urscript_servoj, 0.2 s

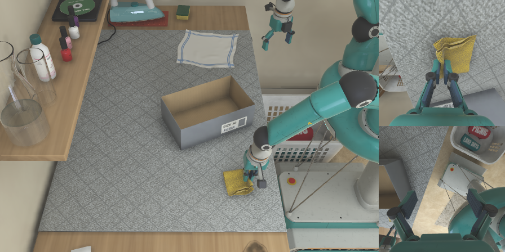R joints -8 12 122 -26 51 90, 391 -201 228, 0 0 -100, -90 -43 0, 96. L joints 16 45 97 -23 31 94, 531 296 45, 9 -11 -99, 100 5 9, 7. Torso joints 536. Camera 738 1081 1151, 0 -68 -74, -100 0 1
servoj([-0.1462, 0.2126, 2.1358, -0.4462, 0.8976, 1.5713]) # right
rq_move(0) # right
servoj([0.2778, 0.7782, 1.6923, -0.3999, 0.5480, 1.6468]) # left
rq_move(238) # left
set_torso([0.536])

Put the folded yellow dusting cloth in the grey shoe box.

servoj([-0.1459, 0.2142, 2.1352, -0.4465, 0.8968, 1.5715]) # right
servoj([0.2397, 0.6561, 1.7569, -0.3893, 0.5532, 1.6471]) # left
rq_move(239) # left
